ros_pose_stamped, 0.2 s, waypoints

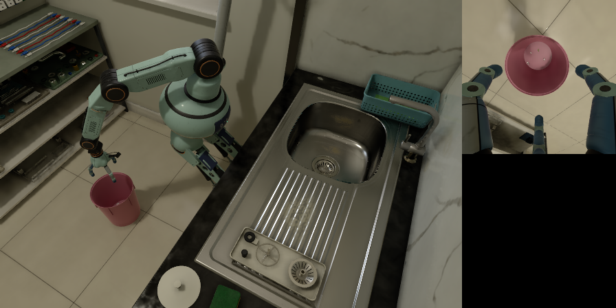R -470 -370 438, -1 0 -100, 19 -98 0, 129, tips 0 -73 147, 63 37 147, -63 36 147. Base. Camera 559 -893 1714, -31 56 -77, 88 47 -1
pose: {position: {x: -0.4696, y: -0.3703, z: 0.4384}, orientation: {x: -0.995, y: -0.096, z: 0.003, w: 0.001}}
gripper: {position: 0.1293}
thumb: {thumb_x: 0.0000, thumb_y: -0.0728, thumb_z: 0.1467}
index: {index_x: 0.0629, index_y: 0.0366, index_z: 0.1469}
middle: {middle_x: -0.0626, middle_y: 0.0362, middle_z: 0.1468}
base: {forward: 0.0000, left: 0.0000, turn_left: 0.000}

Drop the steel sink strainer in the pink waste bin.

pose: {position: {x: -0.4378, y: -0.3728, z: 0.4683}, orientation: {x: -0.996, y: -0.091, z: 0.002, w: -0.002}}
gripper: {position: 0.1122}
thumb: {thumb_x: 0.0000, thumb_y: -0.0653, thumb_z: 0.1467}
index: {index_x: 0.0537, index_y: 0.0307, index_z: 0.1469}
middle: {middle_x: -0.0529, middle_y: 0.0305, middle_z: 0.1468}
base: {forward: -0.0001, left: -0.0002, turn_left: -0.001}
